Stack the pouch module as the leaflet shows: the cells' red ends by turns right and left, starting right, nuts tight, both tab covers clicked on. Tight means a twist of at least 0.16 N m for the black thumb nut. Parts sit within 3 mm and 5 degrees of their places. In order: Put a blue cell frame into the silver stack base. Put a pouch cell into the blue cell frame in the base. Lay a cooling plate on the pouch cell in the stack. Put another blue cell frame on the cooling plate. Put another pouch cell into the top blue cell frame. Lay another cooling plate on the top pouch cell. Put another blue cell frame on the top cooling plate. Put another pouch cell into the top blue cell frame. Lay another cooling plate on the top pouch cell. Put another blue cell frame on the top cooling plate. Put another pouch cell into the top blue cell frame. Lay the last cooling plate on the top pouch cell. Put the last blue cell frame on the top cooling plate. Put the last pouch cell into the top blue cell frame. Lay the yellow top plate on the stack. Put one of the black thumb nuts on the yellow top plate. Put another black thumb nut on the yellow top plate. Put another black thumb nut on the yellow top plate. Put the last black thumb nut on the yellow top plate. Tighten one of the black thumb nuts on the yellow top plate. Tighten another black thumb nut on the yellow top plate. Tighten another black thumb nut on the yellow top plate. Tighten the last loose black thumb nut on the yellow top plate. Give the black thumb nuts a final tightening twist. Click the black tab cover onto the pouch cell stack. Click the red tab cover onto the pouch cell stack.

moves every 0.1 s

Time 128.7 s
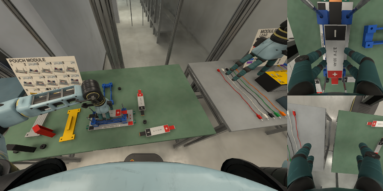C554 R612565331498600499403498476112t519434631i519566631m481566631r481434631e623545264 L446630313499600503488497599040t519528631i519472631m481471631r481528631e383564272 E500554

hold
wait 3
L499501498
L499503497
L499505497
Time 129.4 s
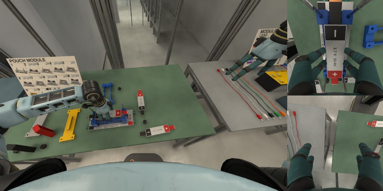C554 R612565331498600499403498476112t519434631i519566631m481566631r481434631e623545264 L446630313499600503489497599040t519528631i519472631m481471631r481528631e383564272 E500554

L499505497
L499506498
L499506498
L498506499
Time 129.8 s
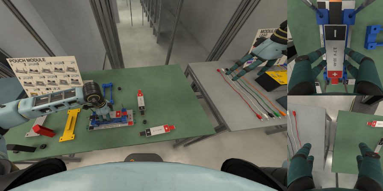C554 R612565331498600499403498476112t519434631i519566631m481566631r481434631e623545264 L446633312499600503489497599040t519528631i519472631m481471631r481528631e383565272 E500554

L498505499
hold
L499499499
hold
hold
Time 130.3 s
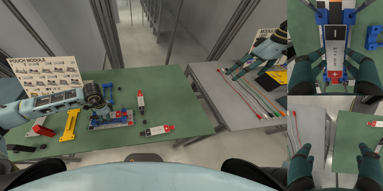C554 R612565331498600499403498476112t519434631i519566631m481566631r481434631e622545264 L446634312499600503489497599040t519528631i519472631m481472631r481528631e383565272 E500554

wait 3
Lt500488497i500518495m500517495r500482495
Lt500495499i500508498m500508498r500492498
Lt500501500i500499500m500499500r500501500
Lt500503500i500498500m500498500r500503500
L500500498t500505500i500496500m500496500r500504500
Lt500507500i500493500m500493500r500507500
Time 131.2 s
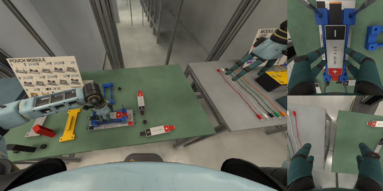C554 R612565331498600499403498476112t519434631i519566631m481566631r481434631e623545264 L446633312499600503489497599046t519531631i519469631m481469631r481531631e383565271 E500554

Li500494500m500494500
Lr500504500
Lt500501500m500499500
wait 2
L496485500500499500500
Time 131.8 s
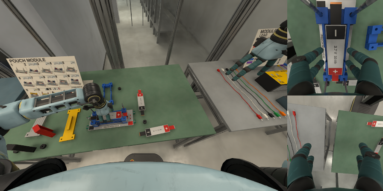C554 R612565331498600499403498476112t519434631i519566631m481566631r481434631e623545264 L446634312499600503489497599057t519537631i519463631m481464631r481536631e383565272 E500554

L493471501500498500500t500506500i500494500m500494500r500506500
L487462501500495500500
L482461499500493500500
L475463497500490500500
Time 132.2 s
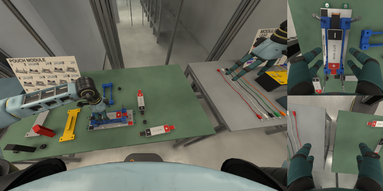C554 R612565331498600499403498476112t519434631i519566631m481566631r481434631e623545264 L443623312499600503484497599067t519542631i519459631m481459631r481541631e381561269 E500554

L469466495500488500500
L466471495500487500500
L464476496500486501500
L461482496499485501500
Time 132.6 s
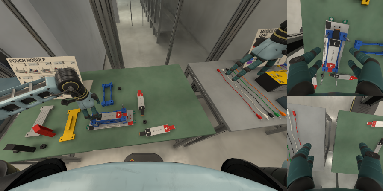C554 R612565331498600499403498476112t519434631i519566631m481566631r481434631e623545264 L432613311498600503471496596068t519542631i519458631m481458631r481542631e376555260 E500554

L458486496499484500500
L455492495499483500500
L454496495500482500500
L455498494500482501500
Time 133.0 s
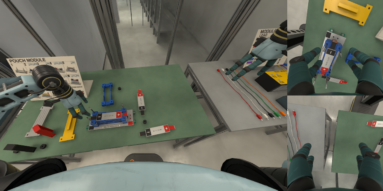C554 R612565331498600499403498476112t519434631i519566631m481566631r481434631e623545264 L418610310498600502453497588068t519542631i519458631m481458631r481542631e373550249 E500554

L457499494500483500500
L457500494500484500500
L457502495500484501500
L456503494500484501500
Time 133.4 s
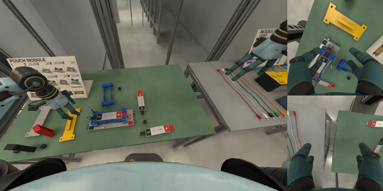C554 R612565331498600499403498476112t519434631i519566631m481566631r481434631e623545264 L404610308498600502437497578068t519542631i519458631m481458631r481542631e372547240 E500554

L455504494500483501500
L454504494500482500500
L454505494500482500500
L457504496500483500500e501498490
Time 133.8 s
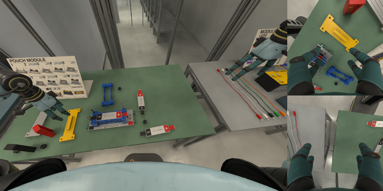C554 R612565331498600499403498476112t519434631i519566631m481566631r481434631e623545264 L390612306498600501423498564068t519542631i519458631m481458631r481542631e373544234 E500554

L460504497500484501500e500502492
L460503498500484501500e500502493
L460503497500484501500
L458504496500483501500
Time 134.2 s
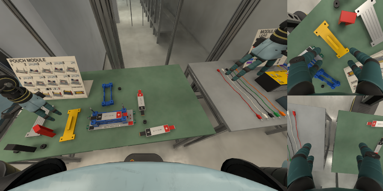C554 R612565331498600499403498476112t519434631i519566631m481566631r481434631e623545264 L376613306498600500413498549068t519542631i519458631m481458631r481542631e373544231 E500554

L456505495500483501500
L455506495501482501500
L456506495501483501500
L458505496500483501500
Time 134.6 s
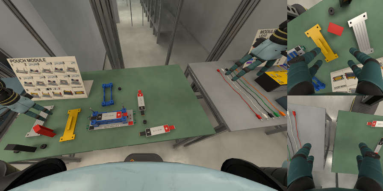C554 R613566331498600499403498476112t519434631i519566631m481566631r481434631e623545264 L362615304498600500405498530068t519542631i519458631m481458631r481542631e373544231 E500554

L459504496500484501500
L458504496500484500500
L457505495501484500500
L457512494500483501500
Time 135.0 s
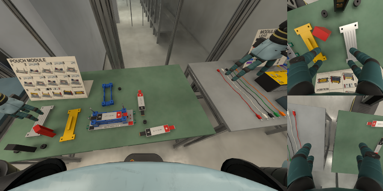C554 R613566331498600499403498476112t519434631i519566631m481566631r481434631e623545264 L348617303498600499401498513068t519542631i519458631m481458631r481542631e373545233 E500554

L459519494500484501500
L464525496500486501500
L470528497500488501500
L477535498500490501500
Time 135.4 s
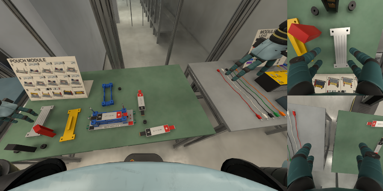C554 R613565331499600499403498476112t519434631i519566631m481566631r481434631e623545264 L336624302499600499400499496068t519542631i519458631m481458631r481542631e373548239 E500554

L482540498501492502500
L489538498
L494530498
L498518498
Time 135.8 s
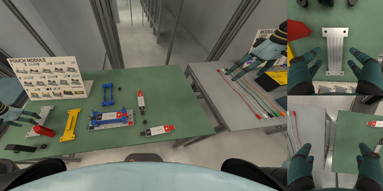C554 R613565331499600499403498476112t519434631i519566631m481566631r481434631e623545264 L332636301498600499401498489068t519542631i519458631m481458631r481542631e373552245 E500554

L500509499500500500500
hold
hold
L501499499
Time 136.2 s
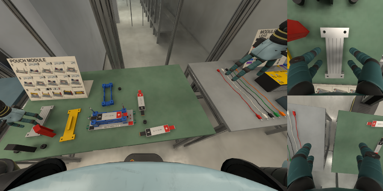C554 R613565331499600499403498476112t519434631i519566631m481566631r481434631e623545264 L331639301498600499401498489068t519542631i519458631m481458631r481542631e373553246 E500554

L501499499
L501503499
L502511498
L502518498
L501524498
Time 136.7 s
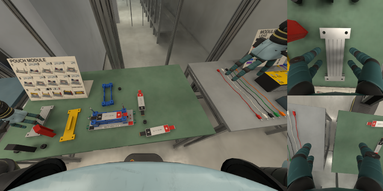C554 R613565331499600499403498476112t519434631i519566631m481566631r481434631e623545264 L332643301498600499401498489068t519542631i519458631m481458631r481542631e373553247 E500554

L500524498
L500520498
L500514498
hold
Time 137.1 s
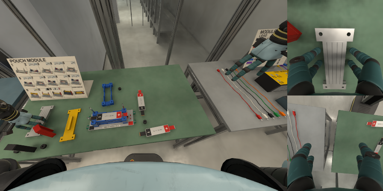C554 R613565331499600499403498476112t519434631i519566631m481566631r481434631e623545264 L332649301498600499401498489068t519542631i519458631m481458631r481542631e374556250 E500554

hold
hold
Lt500495500i500505500m500505500r500494500
hold
Lt500495500i500505500m500505500
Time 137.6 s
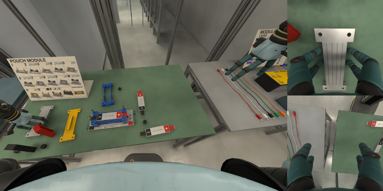C554 R613565331499600499403498476112t519434631i519566631m481566631r481434631e623545264 L332650301498600499401498489062t519539631i519461631m481461631r481538631e374557250 E500554

Lt500495500i500505500m500505500r500495500
Lt500495500i500505500m500505500r500495500
Lt500495500i500505500m500505500r500495500
Lt500499500i500500501m500500501r500499500
Lt500495499i500508499m500508499r500493499
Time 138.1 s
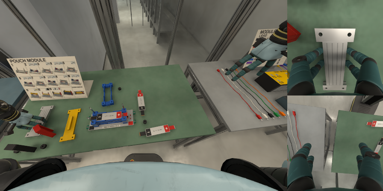C554 R613565331499600499403498476112t519434631i519566631m481566631r481434631e623545264 L332650301498600499401498489052t519533631i519465631m481465631r481533631e374557250 E500554

Lt500490498i500516497m500516497r500485497
Lt500486497i500522495m500522495r500479495
Lt500487498
Lr500480496
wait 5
L501498500
hold
hold
L501499499
hold
hold
L501489499
